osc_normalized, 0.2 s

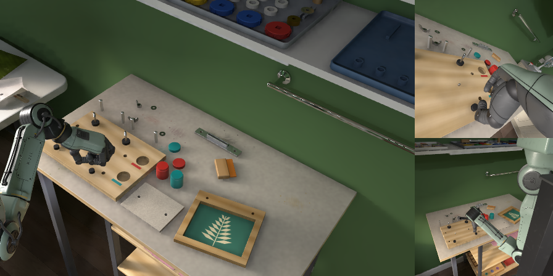R 421 153 65, 4 -2 -100, 87 -49 4, 13, tips 22 33 128, 23 79 131, 8 52 90, -13 48 80. Base. Camera 19 -813 1148, 48 54 -69, 77 -63 5

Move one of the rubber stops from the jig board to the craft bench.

[-0.056, 0.029, -0.068, 0.002, -0.004, -0.034, 0.77, 0.000, 0.000, 0.000, 0.000, 0.000, 0.000, 0.000, 0.000, 0.000, 0.000, 0.000, 0.000, 0.000, 0.000, 0.000]
